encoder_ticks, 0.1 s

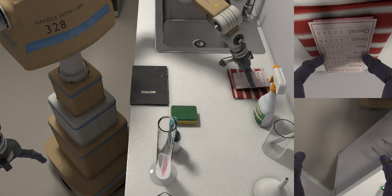R joints 130 1 135 77 54 48 103, 455 -427 1107, 0 0 -100, 0 100 0, 126, tips 0 -74 146, 0 74 147. L joints 90 21 -117 33 -59 -5 62, 614 457 955, 36 35 -86, -70 72 0, 66, tips 0 42 146, 0 -41 147. Torso joints 567. Camera 913 -405 1805, -46 44 -77, 69 72 0
3524,2057,3580,2922,2663,2590,3216,126,0,-74,146,0,74,147,3072,2286,716,2428,1380,1996,2758,66,0,42,146,0,-41,147,567

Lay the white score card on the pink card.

3524,2057,3580,2924,2663,2590,3216,126,0,-74,146,0,74,147,3050,2269,712,2395,1393,1993,2762,51,0,38,146,0,-37,147,567
